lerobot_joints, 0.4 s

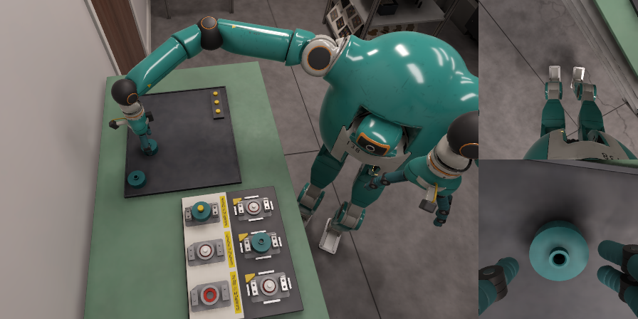R joints 44 93 -43 66 -81 81 -62, 397 -653 57, -1 0 -100, -68 -74 1, 64, tips 0 -41 146, 12 40 147, -12 40 147. L joints 108 52 -52 109 -66 110 -2, 363 85 307, 0 0 -100, 0 -100 0, 126, tips 0 75 145, 12 -74 147, -12 -74 147. Torso joints 470. Base. Camera 779 -90 916, -47 -26 -85, -49 87 1
{"right_j1.pos": 43.9, "right_j2.pos": 92.7, "right_j3.pos": -43.0, "right_j4.pos": 65.6, "right_j5.pos": -80.7, "right_j6.pos": 81.0, "right_j7.pos": -62.0, "right_grip.pos": 51, "right_thumb_x.pos": 0.0, "right_thumb_y.pos": -41.2, "right_thumb_z.pos": 145.8, "right_index_x.pos": 11.5, "right_index_y.pos": 40.0, "right_index_z.pos": 146.9, "right_middle_x.pos": -11.5, "right_middle_y.pos": 40.1, "right_middle_z.pos": 146.9, "left_j1.pos": 108.5, "left_j2.pos": 51.7, "left_j3.pos": -52.4, "left_j4.pos": 108.8, "left_j5.pos": -66.4, "left_j6.pos": 109.6, "left_j7.pos": -2.2, "left_grip.pos": 100, "left_thumb_x.pos": 0.0, "left_thumb_y.pos": 75.1, "left_thumb_z.pos": 145.4, "left_index_x.pos": 11.5, "left_index_y.pos": -74.0, "left_index_z.pos": 146.6, "left_middle_x.pos": -11.5, "left_middle_y.pos": -74.0, "left_middle_z.pos": 146.6, "t1.pos": 469.7, "forward.pos": 0.0, "left.pos": 0.0, "turn_left.pos": 0.0}

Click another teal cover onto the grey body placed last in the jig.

{"right_j1.pos": 42.7, "right_j2.pos": 91.0, "right_j3.pos": -43.6, "right_j4.pos": 65.0, "right_j5.pos": -81.3, "right_j6.pos": 78.8, "right_j7.pos": -61.9, "right_grip.pos": 51, "right_thumb_x.pos": 0.0, "right_thumb_y.pos": -41.2, "right_thumb_z.pos": 145.9, "right_index_x.pos": 11.5, "right_index_y.pos": 40.0, "right_index_z.pos": 146.9, "right_middle_x.pos": -11.5, "right_middle_y.pos": 41.0, "right_middle_z.pos": 147.0, "left_j1.pos": 108.4, "left_j2.pos": 51.7, "left_j3.pos": -52.3, "left_j4.pos": 108.9, "left_j5.pos": -66.4, "left_j6.pos": 109.6, "left_j7.pos": -2.2, "left_grip.pos": 100, "left_thumb_x.pos": 0.0, "left_thumb_y.pos": 75.1, "left_thumb_z.pos": 145.4, "left_index_x.pos": 11.5, "left_index_y.pos": -74.0, "left_index_z.pos": 146.6, "left_middle_x.pos": -11.5, "left_middle_y.pos": -74.0, "left_middle_z.pos": 146.6, "t1.pos": 469.7, "forward.pos": 0.1, "left.pos": 0.0, "turn_left.pos": 0.0}
